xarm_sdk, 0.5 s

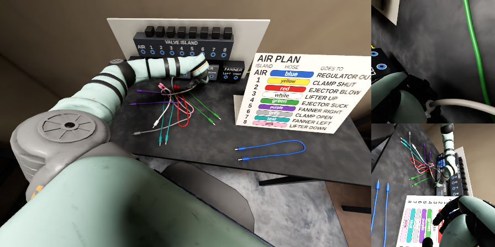R 363 -271 292, 33 -9 -94, 25 97 0, 13, tips 14 22 90, 14 58 91, 5 36 62. L 594 271 38, 25 65 -72, -55 71 45, 0, tips 15 -34 91, 18 -41 92, 6 -33 58. Base. Head 30 56. Camera 100 35 536, 41 28 -87, 50 -87 -5
right.set_servo_cartesian([362.7, -271.1, 291.8, 180.0, 20.2, 165.6])
right.set_gripper_position(137)
right.move_thumb(13.8, 21.5, 90.2)
right.move_index(14.1, 57.8, 91.4)
right.move_middle(5.1, 36.5, 62.4)
left.set_servo_cartesian([594.4, 271.4, 37.9, 148.1, 32.3, -160.7])
left.set_gripper_position(0)
left.move_thumb(14.7, -33.7, 91.3)
left.move_index(18.5, -41.3, 92.1)
left.move_middle(5.5, -32.6, 57.9)
base.move(0.0, 0.0, 0.0)
head.move(29.9, 56.0)

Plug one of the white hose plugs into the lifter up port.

right.set_servo_cartesian([362.6, -271.0, 291.8, 180.0, 20.2, 165.6])
right.set_gripper_position(135)
right.move_thumb(14.1, 22.0, 89.7)
right.move_index(13.7, 57.7, 91.5)
right.move_middle(5.5, 36.4, 62.0)
left.set_servo_cartesian([601.3, 273.8, 39.8, 154.4, 38.0, -149.9])
left.move_thumb(16.2, -43.4, 85.5)
left.move_index(17.4, -36.6, 89.0)
left.move_middle(5.5, -32.3, 61.4)
